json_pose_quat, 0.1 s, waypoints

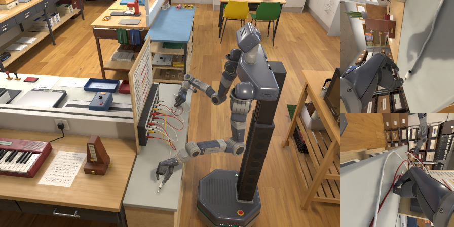R 469 -281 12, 64 32 -69, -33 93 12, 0, tips 13 41 125, 17 52 126, 6 44 74, -10 40 66, -21 39 60. L 475 463 48, 24 67 -70, -97 22 -11, 13, tips 15 -27 124, 15 -66 125, 7 -44 75, -10 -40 66, -22 -39 59. Base. Camera 316 1390 1222, 9 -79 -61, -99 -11 -1
{"right": {"position": [0.469, -0.281, 0.012], "rotation": [0.371, -0.134, 0.911, 0.122], "gripper": 0.000, "thumb": [0.013, 0.041, 0.125], "index": [0.017, 0.052, 0.126], "middle": [0.006, 0.044, 0.074], "ring": [-0.010, 0.040, 0.066], "little": [-0.021, 0.039, 0.060]}, "left": {"position": [0.475, 0.463, 0.048], "rotation": [0.333, -0.591, 0.707, 0.197], "gripper": 0.013, "thumb": [0.015, -0.027, 0.124], "index": [0.015, -0.066, 0.125], "middle": [0.007, -0.044, 0.075], "ring": [-0.010, -0.040, 0.066], "little": [-0.022, -0.039, 0.059]}, "base": [0.000, 0.000, 0.000]}

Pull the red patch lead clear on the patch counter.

{"right": {"position": [0.469, -0.280, 0.011], "rotation": [0.370, -0.133, 0.911, 0.123], "thumb": [0.017, 0.062, 0.117], "index": [0.020, 0.031, 0.117], "middle": [0.006, 0.044, 0.069], "ring": [-0.010, 0.040, 0.061], "little": [-0.020, 0.039, 0.056]}, "left": {"position": [0.475, 0.463, 0.049], "rotation": [0.334, -0.590, 0.708, 0.197], "thumb": [0.016, -0.027, 0.124], "middle": [0.006, -0.043, 0.074], "ring": [-0.010, -0.040, 0.065], "little": [-0.021, -0.039, 0.059]}}
